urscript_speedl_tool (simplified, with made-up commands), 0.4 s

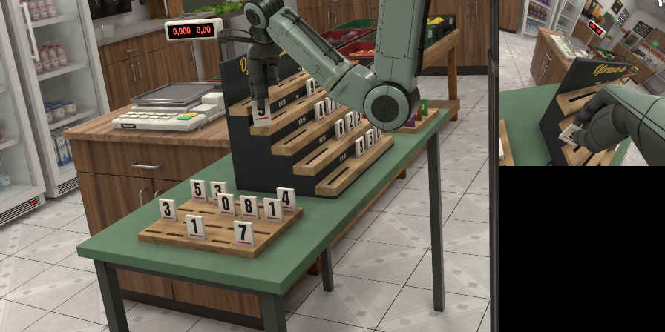R -18 358 1555, -5 100 0, -1 0 100, 3, tips 19 44 149, 31 65 151, 8 68 149, -14 51 67. Base. Camera 1391, -4 32 95, 99 13 0

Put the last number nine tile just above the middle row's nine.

speedl(in_tool([-0.111, 0.167, -0.047, 0.02, 0.00, -0.45]), a=5)
rq_move(255)
set_thumb([0.000, 0.000, 0.000])
set_index([0.000, 0.000, 0.000])
set_middle([0.000, 0.000, 0.000])
set_ring([0.000, 0.000, 0.000])
set_base([0.000, 0.000, 0.000])
